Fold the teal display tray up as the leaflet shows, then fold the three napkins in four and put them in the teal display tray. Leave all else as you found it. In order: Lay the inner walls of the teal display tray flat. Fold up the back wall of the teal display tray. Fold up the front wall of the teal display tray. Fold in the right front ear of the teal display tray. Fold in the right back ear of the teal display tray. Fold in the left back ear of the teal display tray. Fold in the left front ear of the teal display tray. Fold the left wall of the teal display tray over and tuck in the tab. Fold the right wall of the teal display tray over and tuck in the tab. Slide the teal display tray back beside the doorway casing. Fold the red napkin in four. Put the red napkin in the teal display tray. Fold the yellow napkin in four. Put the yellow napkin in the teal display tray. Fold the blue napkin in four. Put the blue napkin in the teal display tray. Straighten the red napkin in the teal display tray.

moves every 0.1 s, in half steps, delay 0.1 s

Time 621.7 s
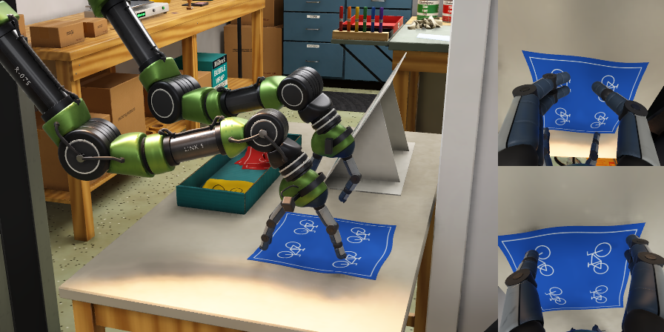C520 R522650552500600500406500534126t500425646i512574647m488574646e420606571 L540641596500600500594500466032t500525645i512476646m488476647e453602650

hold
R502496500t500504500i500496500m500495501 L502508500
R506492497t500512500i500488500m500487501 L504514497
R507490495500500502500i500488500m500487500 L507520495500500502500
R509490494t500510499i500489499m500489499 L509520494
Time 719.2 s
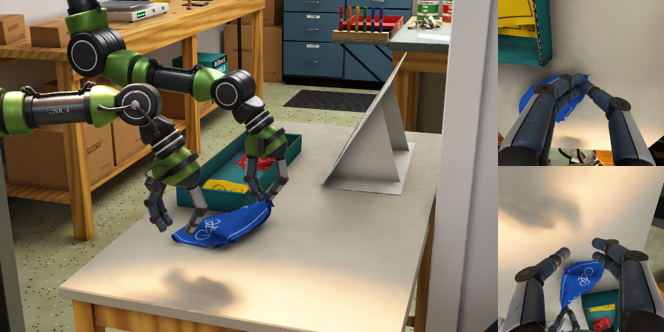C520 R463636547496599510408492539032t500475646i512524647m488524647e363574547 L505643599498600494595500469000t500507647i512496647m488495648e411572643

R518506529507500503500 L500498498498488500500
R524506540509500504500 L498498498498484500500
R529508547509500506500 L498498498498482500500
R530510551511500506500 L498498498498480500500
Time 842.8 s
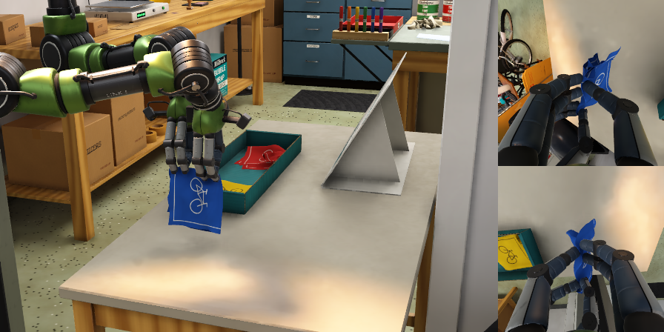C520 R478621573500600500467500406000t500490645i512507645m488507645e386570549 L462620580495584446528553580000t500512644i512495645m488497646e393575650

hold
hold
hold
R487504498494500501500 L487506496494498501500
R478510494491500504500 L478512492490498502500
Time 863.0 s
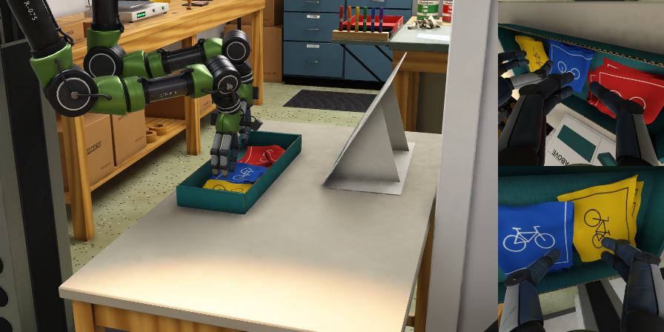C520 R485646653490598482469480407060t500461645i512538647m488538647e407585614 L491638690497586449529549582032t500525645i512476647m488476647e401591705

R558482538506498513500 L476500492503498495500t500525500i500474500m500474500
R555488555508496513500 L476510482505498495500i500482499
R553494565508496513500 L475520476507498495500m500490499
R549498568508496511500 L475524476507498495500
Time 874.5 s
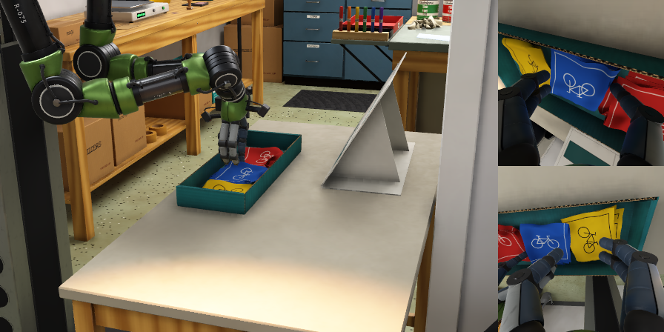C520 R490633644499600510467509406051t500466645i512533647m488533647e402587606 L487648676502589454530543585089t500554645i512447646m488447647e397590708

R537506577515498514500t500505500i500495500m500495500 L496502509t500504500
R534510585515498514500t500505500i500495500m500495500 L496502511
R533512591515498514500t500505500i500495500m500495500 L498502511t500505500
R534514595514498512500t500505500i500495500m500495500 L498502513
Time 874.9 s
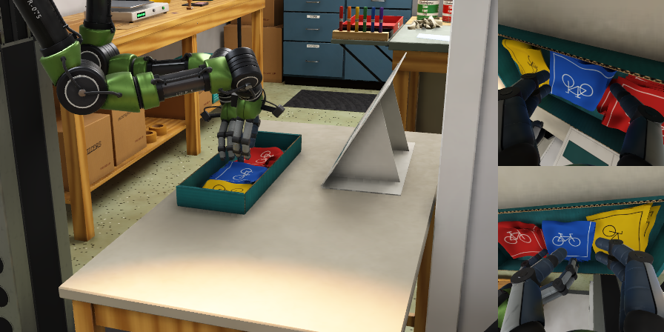C520 R496634655492598517467513406041t500471645i512529647m488528647e411584609 L487648677502589454530543585089t500553646i512447646m488447647e396590708

R532516594512498508500t500505500i500495500m500495500 L500502512
R527520593t500505500i500495500m500495500 L500502510
R523522591504500501500t500505500i500495500m500495500 L502504510
R521526590504500499500t500505500i500495500m500495500 L501504508
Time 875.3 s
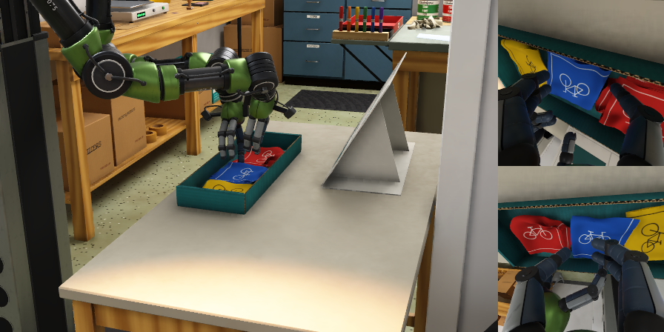C520 R501637672485596523467517407029t500477645i512523647m488523647e422577616 L487648679502589454530544585089t500553646i512447646m488447647e396590708

R514534587504500499500t500505500i500495500m500495500
R506542578t500505500i500495500m500495500 Lt500506499
R498532555t500505500i500495500m500495500
Rt500505500i500495500m500495500 Lt500507499
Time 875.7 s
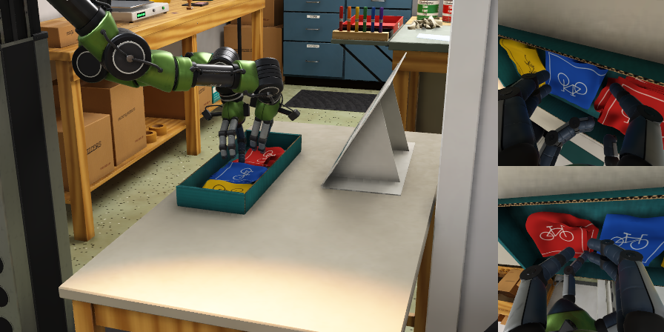C520 R504644689484596525468519407016t500483645i512516647m488516647e432568626 L487648680502589454530543585088t500553646i512447646m488447647e396590708

Rt500505500i500495500m500495500
Rt500505500i500495500m500495500
Rt500505500i500495500m500495500
Rt500505500i500495500m500495500 Lt500507499
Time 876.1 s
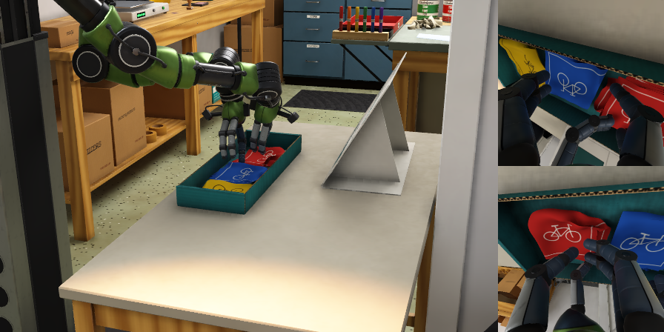C520 R504645691485596525468519407006t500489645i512512647m488511647e432567626 L488648680502589454530543585089t500553646i512447646m488447647e396590708

R500502500t500505500i500495500m500494500 L496502501t500507499
R496510503500500502500t500501499i500498499m500498499 L492502501
R495518505501500504500t500505498i500495498m500495498 L486502503t500507499
R491524506t500508496i500493497m500493497 L484504503
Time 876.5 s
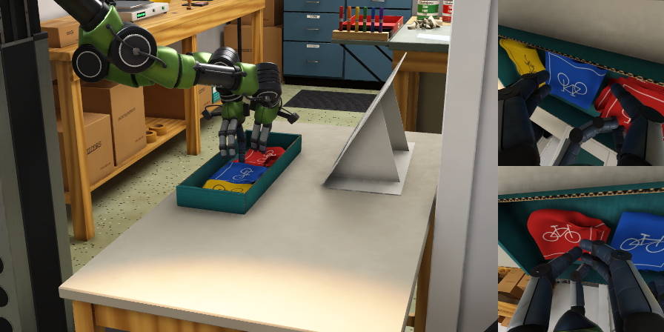C520 R504646691485596525468519407000t500494645i512506647m488506647e433567627 L487648680502589454530543585090t500555645i512447646m488447647e396590708

R493524503t500510496i500492497m500492497 L482504503
R500520498499500496500 L484504503t500504500
R511512494499502492500 Lt500503500
R519506490495502487500
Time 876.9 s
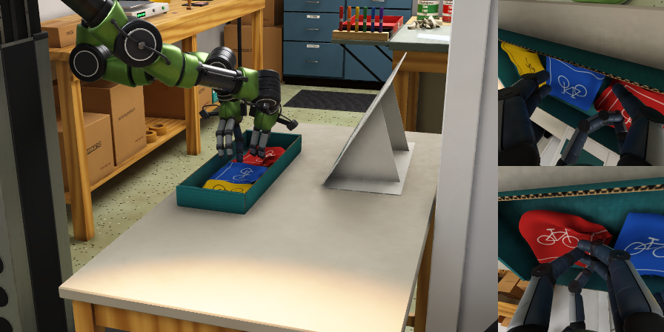C520 R504650691484596525467519407000t500497644i512504646m488504646e435564628 L485648681503589454530543585093t500557645i512447646m488447647e394589708

R522504490494504481500 Lt500502500
R522502490492504479500 Lt500501500
R523502492492504479500
R521502490492504481500 Lt500500501
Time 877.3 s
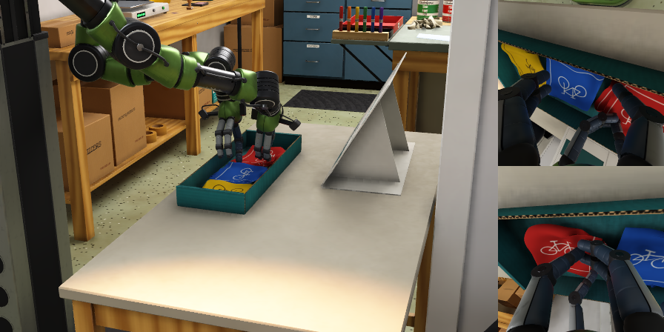C520 R507651690493597523467519407000t500497644i512504646m488504646e433566628 L485648681503589454530543585092t500557645i512447646m488447647e393589708

R521502490494504481500 L494504499
R517502491495504485500 Lt500499500
R513502494495502487500
hold
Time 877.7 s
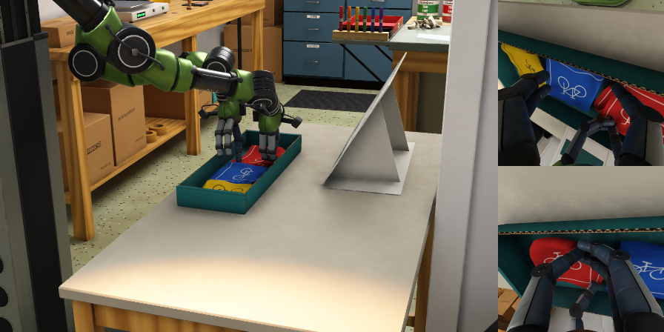C520 R512652689504598519467519407000t500497644i512504646m488504646e431568627 L485648681503589454530543585091t500556646i512447646m488447647e393589708

hold
Lt500499500
hold
hold
hold
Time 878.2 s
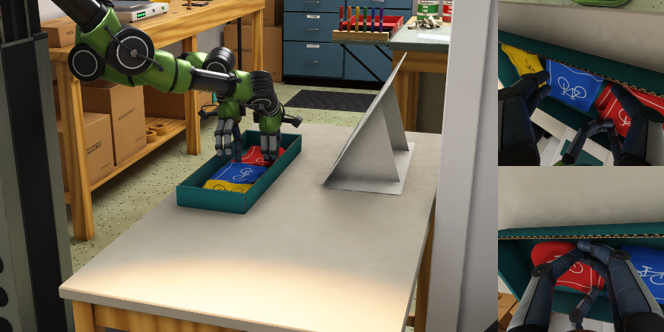C520 R513652688507598517468519407000t500497644i512504646m488504646e431568627 L485648681502589454530543585090t500555645i512447646m488447647e393589708

Lt500500501
hold
R498492498
R498480500500500502500
R496464499503500504500
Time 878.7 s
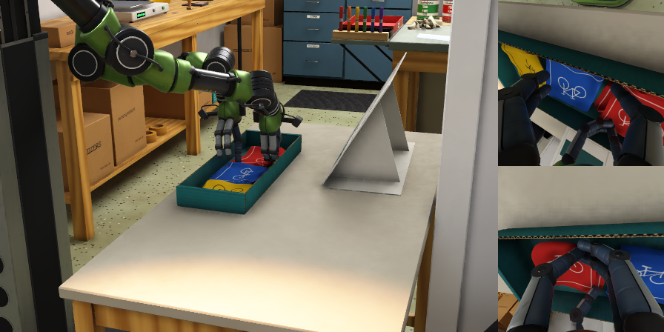C520 R513652688507598518468519407000t500497644i512504646m488504646e430569627 L485648681502589454530543585090t500554646i512447646m488447647e393589708

R491448494503498507500
R484438479502498510500
R475434456498498511500
R467438433492500510500
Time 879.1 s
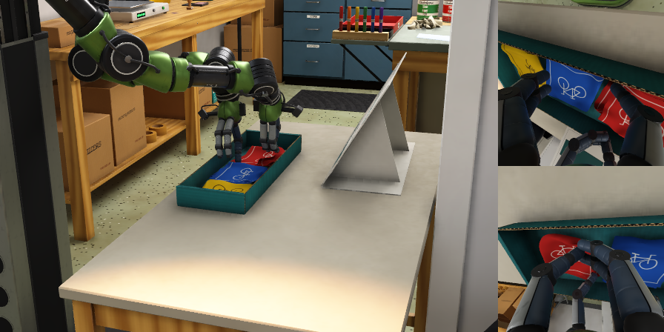C520 R511643687503598519468519407000t500497644i512504646m488504646e428571625 L485648681502589454530543585090t500554646i512447646m488447647e393589708

R461448412487500508500
R455458401485500507500
R452470393483500505500
R457480410484500503500 Lt500499499
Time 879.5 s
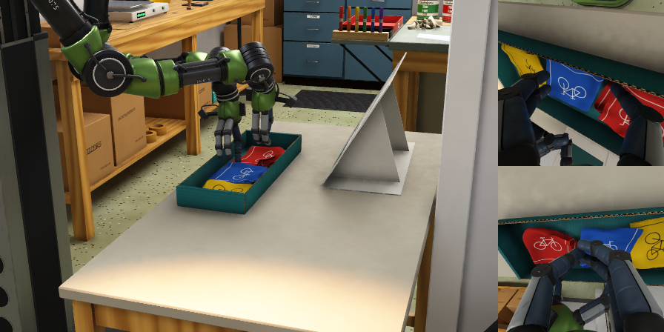C520 R504634669499599511467510406000t500497644i512504646m488504646e418580616 L485648681502589454530543585090t500554646i512447646m488447647e393589708

R473490444
hold
hold
Lt500501500
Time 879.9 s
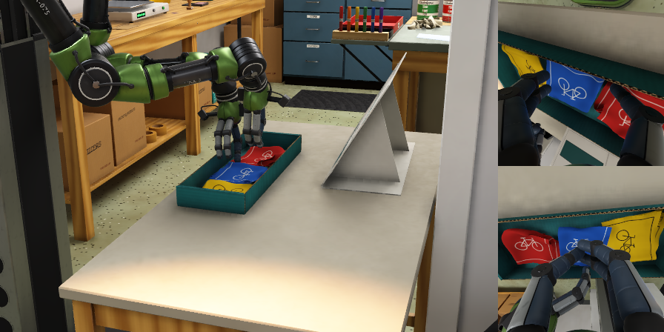C520 R501632662498600507467506406000t500497644i512504646m488504646e414582614 L485648681502589454530543585089t500553645i512447646m488447647e393589708

hold
R501502514504502501500t500502498i500499499m500499499 Lt500502501
R507508539513504504500t500481503i500519503m500519503
R514512566520508507500t500459504i500539503m500539503
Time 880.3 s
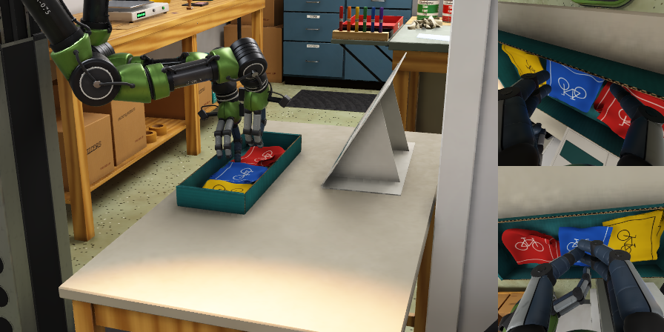C520 R501633663498600508466506406000t500496644i512505646m488504646e415582614 L485648681502589454530544585089t500553645i512447646m488447647e393589708

R519514580524510508500t500455502i500544501m500544501
R517516580526510507500t500465499i500534499m500533499
R511518571528510507500m500519497 Lt500502500
R506518564528510507500i500508498
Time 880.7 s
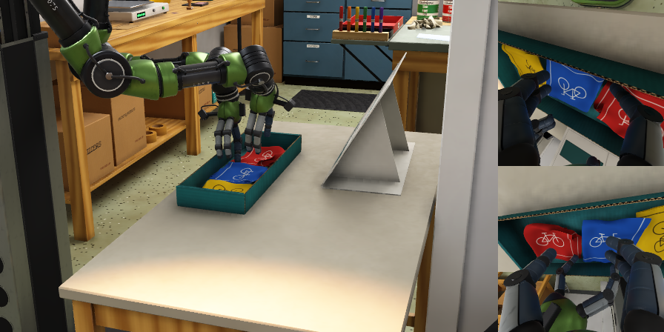C520 R504636677494598521461517410080t500450647i512548648m488547648e420578618 L485648681502589454530543585089t500553646i512447646m488447647e393589708

R503518560528510507500m500504499 Lt500503500
R497522560528510507500
R486530557525510505500i500501500
R480534546521510504500
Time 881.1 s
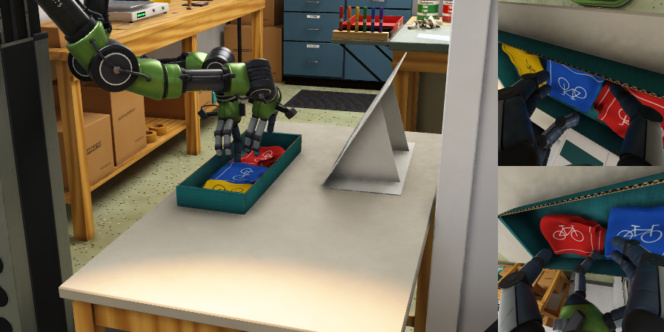C520 R504640689490592539454530417090t500446646i512553646m488553647e423575621 L485648681502589454530543585089t500553646i512447646m488447647e393589708

R483532532 Lt500503499
R489530516 Lt500504499
R494526509
R495522505
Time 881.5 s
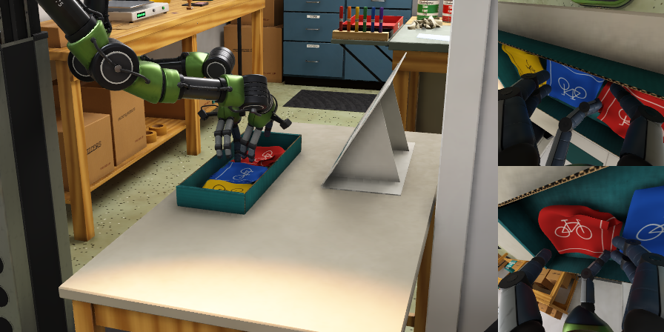C520 R502645694491589544451534420090t500446646i512553647m488553647e423575622 L485648681502589454530544585089t500554645i512447646m488447647e393589708

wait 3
Lt500504500
hold
hold
R504502499
R509506502
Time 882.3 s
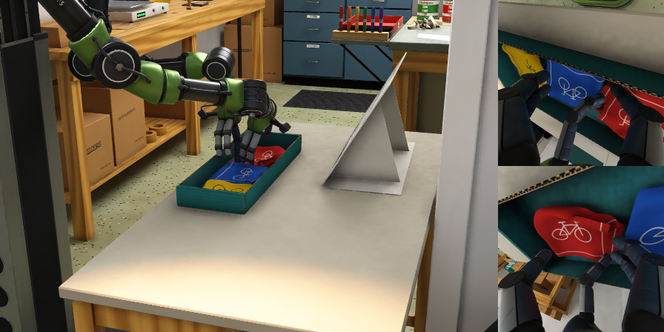C520 R502647694491589544451534420090t500446646i512553647m488553647e424575622 L485648681502589454530544585089t500554645i512447646m488447647e393589708

R517504503500498498500
R521502504497498496500 Lt500504500
R525500502497496494500
R525498503495494493500
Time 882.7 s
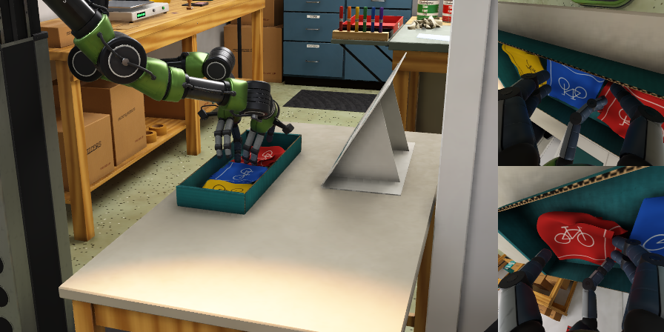C520 R505648695491590543452534419090t500446646i512553647m488553647e429570624 L485648681502589454530544585089t500554646i512447646m488447647e393589708

R525496502494492489500
R522496500494494487500
R514496499
R506498497497498494500
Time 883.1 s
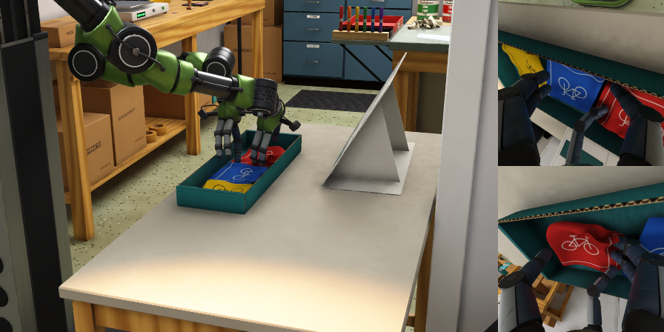C520 R509648695495592540457534416090t500446646i512553647m488553647e433567626 L485648681502589454530543585089t500554646i512447646m488447647e393589708

Lt500505499
R500498498
hold
hold
R502498500499498496500
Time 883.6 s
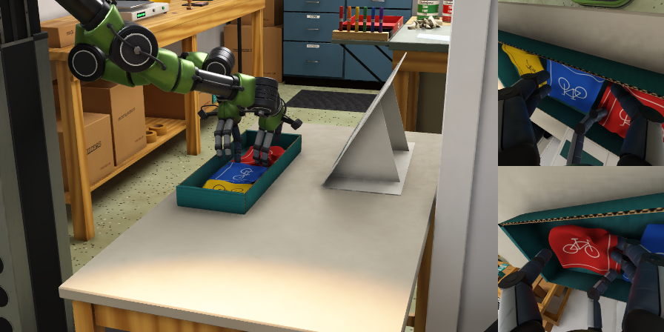C520 R510648695496592539458534416090t500446646i512553647m488553647e433567626 L485648681502589454530544585090t500554645i512447646m488447647e393589708

R508498499497496494500
R510498498496494491500
R512498498496492491500
R509500496496492491500
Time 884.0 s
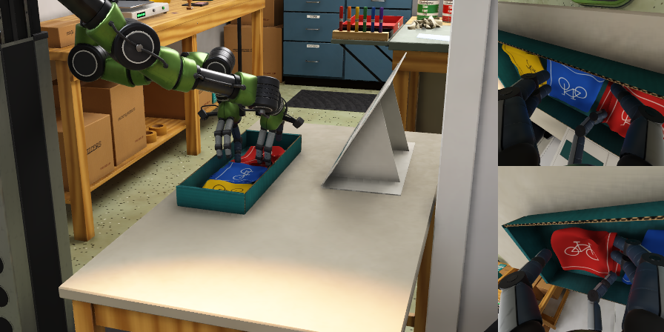C520 R512648695499593537462534414090t500446646i512553647m488553647e434565627 L485648681502589454530544585090t500554645i512447646m488447647e393589708

R509500494
hold
R504498497500498498500
hold
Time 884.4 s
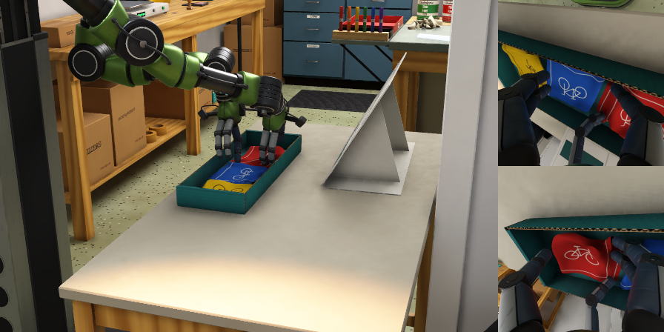C520 R513648694501593536466534413090t500446646i512553647m488553647e436563627 L485648681502589454530544585090t500554645i512447646m488447647e393589708

Lt500504500
hold
R496498499
R495492493
R491484483
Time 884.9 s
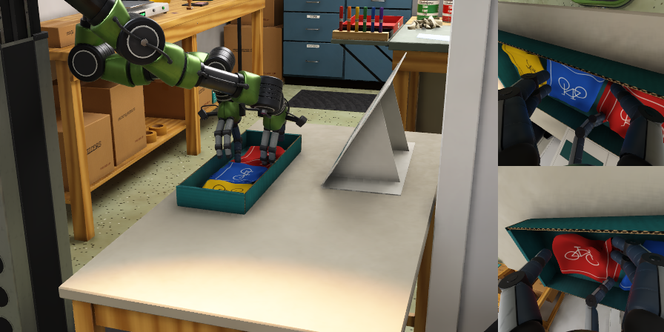C520 R514648694501593536466534412090t500446646i512553647m488553647e436564627 L485648681502589454530544585090t500554646i512447646m488447647e393589708

R487468472500502498500
R481452463497502496500
R470442447487500496500
R460440428477496498500
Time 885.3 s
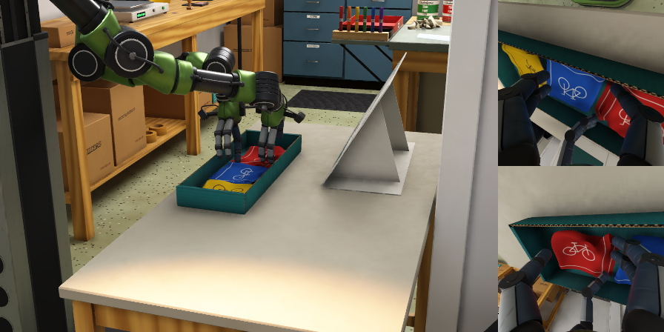C520 R512643690502594535466534412090t500446646i512553647m488553647e426573622 L485648681502589454530544585090t500554646i512447646m488447647e393589708

R453450403470496502500
R452462385469498506500
R454476382469500506500
R458486394472500505500
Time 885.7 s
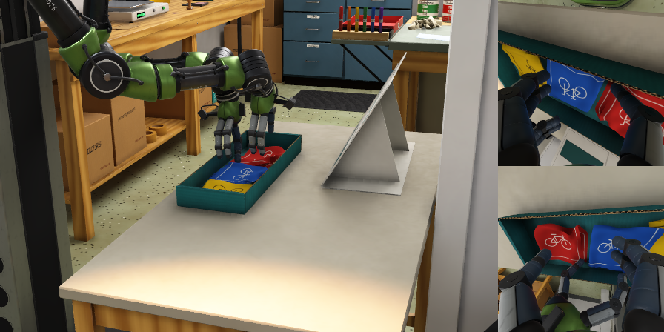C520 R505635676502598522468521408090t500446646i512553647m488553647e418580617 L485648681502589454530544585090t500554646i512447646m488447647e393589708

R471494430
R483498464491500504500
hold
L498504500
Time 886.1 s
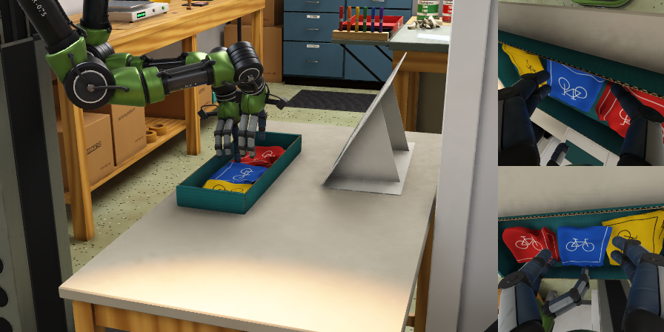C520 R500633661500599510467509406090t500446646i512553647m488553647e412583612 L485648681502589454530543585090t500554646i512447646m488447647e393589708

hold
hold
hold
L498492500
L500480500
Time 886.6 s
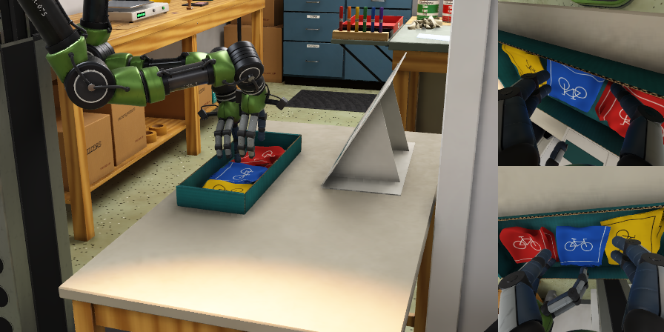C520 R500633661499600509467509406090t500446646i512553647m488553647e412583613 L485648681502589454530543585091t500555646i512447646m488447647e393589708

L502462502
L503446506t500499500
L507442515t500497500
L510446521
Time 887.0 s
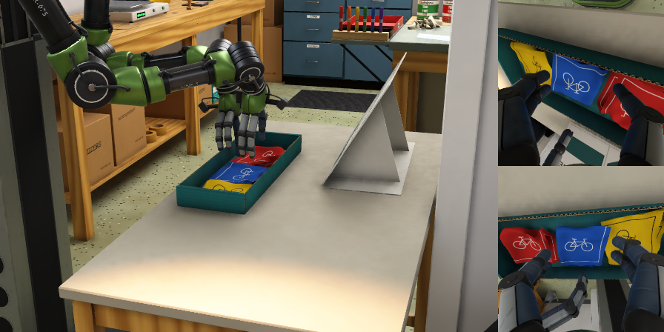C520 R500633661499600509467509406090t500446646i512553647m488553647e412583613 L485641681502588453530544585093t500557645i512447646m488447647e394590708

L507464517
Lt500499500
Lt500499500
hold
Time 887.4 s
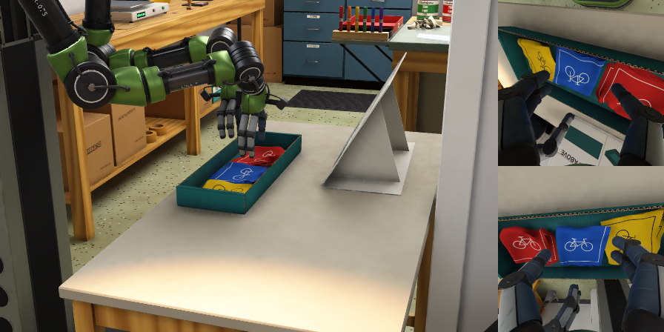C520 R500633661499600509467509406090t500446646i512553647m488553647e412583613 L487636684502588453530544585090t500555645i512447646m488447647e395590707

hold
R490498479498500500500t500507500i500492500m500492500 L521504512512502500500t500491500i500509500m500509500
R483500463494500501500t500511500i500488500m500488500 L544510526524502498500t500487500i500513500m500512500
R476500448492500501500t500511500i500488500m500488500 L562514537534504498500t500488500i500512500m500512500
R476500446492500501500t500505500i500499500m500499500 L566516537538504497500t500497500i500503500m500503500
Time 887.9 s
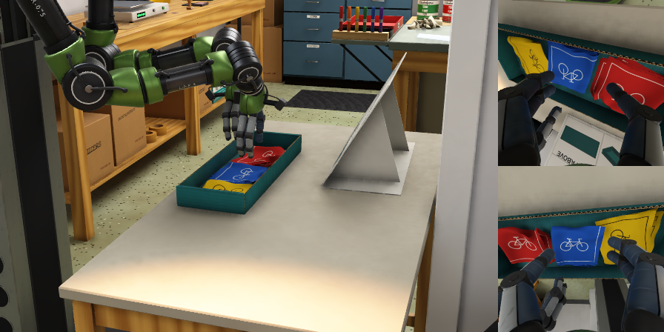C520 R498633658499600508467507406075t500453646i512545647m488545647e411583612 L491637687502592460530537588072t500545645i512456646m488456647e399590706

R474498448492500501500t500503500i500497500m500497500 L566518528538504499500t500497500i500503500m500503500
R475498454492500499500t500503500i500497500m500497500 L566520518538502499500t500496500i500503500m500503500
R474496458491500498500i500497500m500497500 L563520511538502497500t500492500i500506500m500506500
R475496462491500498500t500507499i500494500m500494500 L558522507536502497500t500498500i500502500m500502500
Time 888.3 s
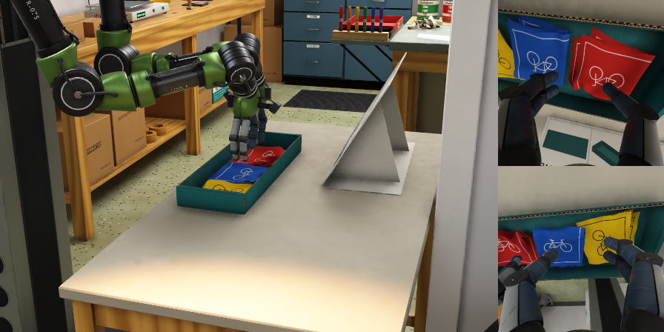C520 R494633648499600502467502406065t500458646i512541647m488540647e405586608 L504641693501599485533514593061t500539645i512461646m488461647e414591704

R477498466t500501500i500499500m500499500 L548532505532502498500t500502500i500499500m500499500
R482498471498500498500t500506499i500495499m500495499 L535544504527500501500t500503500i500498500m500498500
R488500480t500499500i500499500m500500499 L519546503
Ri500501500m500501500 L507540503508500501500
